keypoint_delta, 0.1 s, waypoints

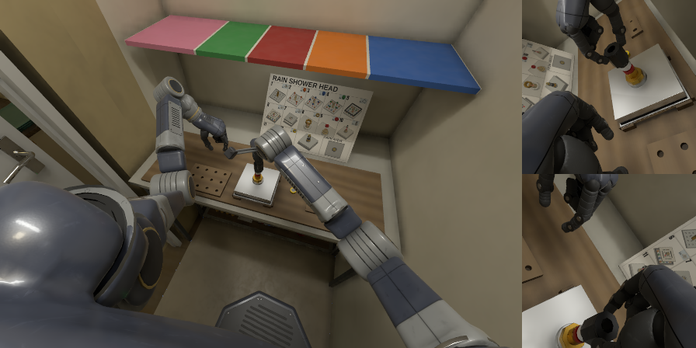R -9 532 451, 0 100 3, -21 -3 98, 16, tips 15 26 125, 15 69 125, 7 45 62, -10 43 56, -22 42 51. L -161 534 529, 0 100 0, -100 0 8, 20, tips 15 -22 124, 15 -72 125, 6 -43 74, -10 -40 66, -21 -39 60. Camera 690, 0 80 61, 100 0 0

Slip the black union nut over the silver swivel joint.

R500503500497499515503500485t502511497i502490498m500499501r501499500l501499501 L500500500503500500495500501t500501500i500500500m500500500r500500501l500500500
